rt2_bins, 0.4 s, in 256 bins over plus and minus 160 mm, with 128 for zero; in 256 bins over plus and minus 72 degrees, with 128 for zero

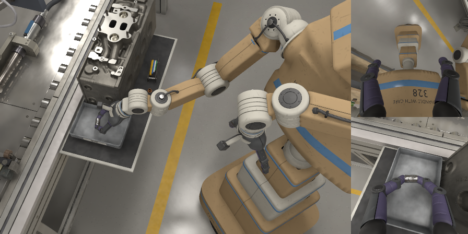R 602 -459 916, 56 -37 -74, -54 -84 1, 16, tips 0 -15 145, 0 18 146. L 314 -24 1249, -18 0 -98, 0 -100 0, 126, tips 0 75 146, 0 -74 147. Camera 681 193 2117, -25 -39 -88, -86 50 2

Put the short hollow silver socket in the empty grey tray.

0 135 119 127 128 127 127 251 128 125 129 128 133 130 128 128 128 128 128 128 0 128 128 128 128 128 128
